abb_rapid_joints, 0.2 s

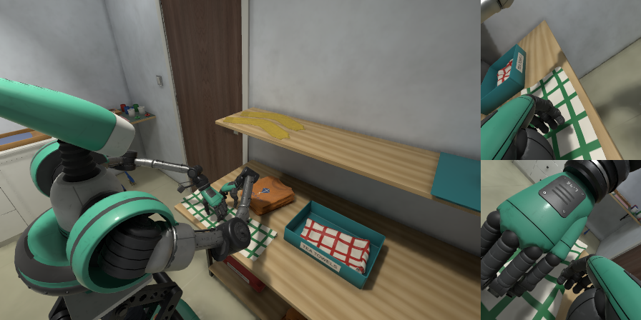R joints 57 11 -49 60 78 -81 -71, 523 16 65, 0 2 -100, -23 97 2, 54, tips 15 12 124, 21 81 125, 4 82 125, -12 82 121, -28 84 109. L joints 62 40 -78 102 83 -52 -32, 418 8 60, 0 -2 -100, -8 100 -2, 54, tips 15 -12 124, 21 -82 125, 4 -81 125, -12 -82 121, -28 -84 109. Torso joints 279. Base. Camera -27 -580 786, 63 59 -51, 68 -74 -1
T_ROB_R: MoveAbsJ [56.7,10.5,-48.6,60.4,77.5,-80.8,-71.1], vmax, fine, tool0;
T_ROB_R: g_MoveTo 54.2;
T_ROB_R: Set_thumb [15.1,12.2,124.5];
T_ROB_R: Set_index [20.6,81.2,125.2];
T_ROB_R: Set_middle [4.0,81.7,125.0];
T_ROB_R: Set_ring [-12.2,81.8,121.5];
T_ROB_R: Set_little [-27.6,84.3,109.4];
T_ROB_L: MoveAbsJ [61.6,40.2,-77.6,102.3,82.7,-52.0,-32.1], vmax, fine, tool0;
T_ROB_L: g_MoveTo 54.3;
T_ROB_L: Set_thumb [15.0,-12.2,124.2];
T_ROB_L: Set_index [20.7,-81.6,125.1];
T_ROB_L: Set_middle [4.2,-81.5,125.1];
T_ROB_L: Set_ring [-12.5,-82.3,121.3];
T_ROB_L: Set_little [-27.7,-83.9,109.1];
Set_torso [279.4];
Set_base [0.0,0.0,0.0];

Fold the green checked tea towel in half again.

T_ROB_R: MoveAbsJ [54.4,12.7,-48.6,65.8,77.3,-80.9,-68.7], vmax, fine, tool0;
T_ROB_R: g_MoveTo 54.3;
T_ROB_R: Set_thumb [15.3,12.1,124.4];
T_ROB_R: Set_index [20.6,81.0,125.2];
T_ROB_R: Set_middle [4.1,81.4,124.9];
T_ROB_R: Set_ring [-12.2,81.7,121.5];
T_ROB_R: Set_little [-27.5,84.1,109.4];
T_ROB_L: MoveAbsJ [60.8,41.5,-78.1,105.7,80.7,-51.5,-29.5], vmax, fine, tool0;
T_ROB_L: g_MoveTo 54.4;
T_ROB_L: Set_thumb [15.0,-12.1,124.2];
T_ROB_L: Set_index [20.7,-81.4,125.1];
T_ROB_L: Set_ring [-12.4,-82.1,121.3];
T_ROB_L: Set_little [-27.6,-84.1,109.1];
Set_base [14.1,1.0,0.0];
